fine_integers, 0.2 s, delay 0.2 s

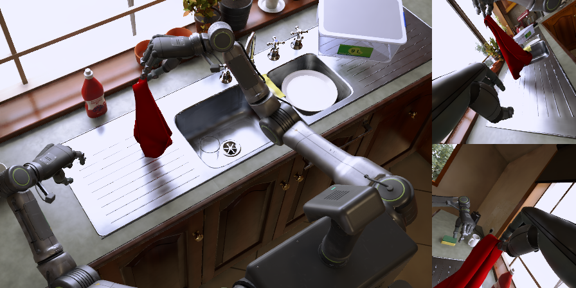R 792 67 561, 23 58 -78, 29 72 63, 0, tips 17 46 148, 20 62 150, 8 53 75, -12 52 66, -26 50 60. L 754 351 336, 14 -31 -94, -40 85 -34, 28, tips 18 -24 148, 18 -88 149, 7 -51 88, -12 -48 78, -25 -46 71. Camera -178 517 1675, 47 -35 -81, -56 -83 4
79155,6741,56083,5356,28051,9902,0,1718,4604,14847,1967,6155,14958,757,5332,7475,-1202,5150,6634,-2616,4954,6022,75392,35094,33568,-6513,29551,-5249,2829,1782,-2361,14816,1828,-8799,14905,703,-5139,8821,-1164,-4778,7840,-2504,-4636,7115

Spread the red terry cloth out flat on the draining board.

78841,6761,57076,4952,28056,10163,0,2338,8638,12865,2844,2178,12690,757,5334,7465,-1203,5105,6680,-2567,4953,6025,75423,35102,33538,-6515,29554,-5250,2817,1796,-2364,14821,1727,-8760,14897,703,-5178,8881,-1198,-4787,7876,-2472,-4639,7126
